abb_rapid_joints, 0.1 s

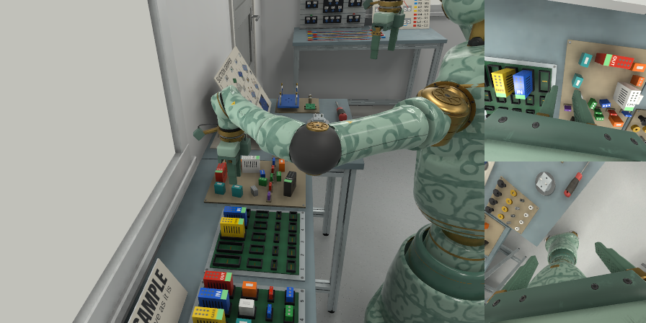R joints 142 35 -92 111 -93 120 -143, 393 -123 304, 0 0 -100, 0 -100 0, 110. L joints 118 77 -107 94 127 -107 81, 480 483 90, 0 0 -100, 49 -87 0, 29. Torso joints 235. Base. Camera -103 999 621, 62 -58 -53, -71 -70 -6
T_ROB_R: MoveAbsJ [142.1,34.6,-92.5,110.6,-93.2,119.9,-143.1], vmax, fine, tool0;
T_ROB_R: g_MoveTo 110.0;
T_ROB_L: MoveAbsJ [118.2,76.7,-106.7,94.1,127.4,-107.0,80.6], vmax, fine, tool0;
T_ROB_L: g_MoveTo 28.8;
Set_torso [234.6];
Set_base [0.0,0.0,0.0];

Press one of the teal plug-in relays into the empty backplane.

T_ROB_R: MoveAbsJ [142.2,34.6,-92.4,110.6,-93.1,119.9,-143.1], vmax, fine, tool0;
T_ROB_L: MoveAbsJ [115.1,72.6,-107.5,92.5,124.8,-101.4,76.7], vmax, fine, tool0;
Set_base [0.1,0.2,0.0];
